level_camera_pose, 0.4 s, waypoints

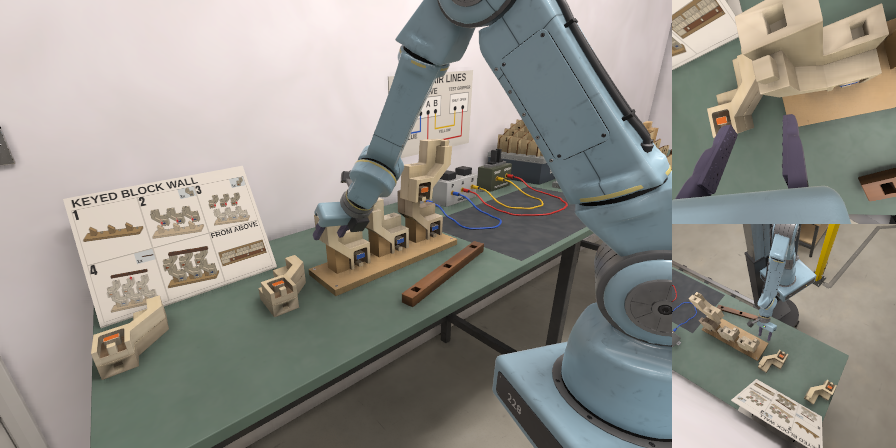R -16 307 729, -41 79 45, 86 18 48, 50. Camera 455, -3 37 93, 100 8 0
R496577432459579545586518548050

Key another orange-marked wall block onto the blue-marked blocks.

R477584434476588540592509537050
